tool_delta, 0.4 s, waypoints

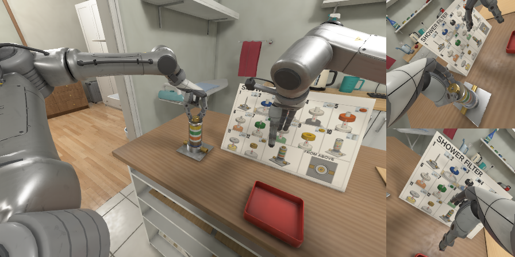R 252 237 408, 0 100 0, 58 0 81, 104, tips 9 -10 133, 25 112 135, 7 113 135, -11 113 131. L 9 236 546, -1 100 -1, -92 -1 -39, 23, tips 15 -31 134, 27 -70 135, 7 -69 136, -11 -46 60. Head 35 28. Camera 1282, 0 47 88, 100 0 0

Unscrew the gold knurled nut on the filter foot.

R500500500500500500500 L501499498502500402485t501473490i497513496m499514495r500501500
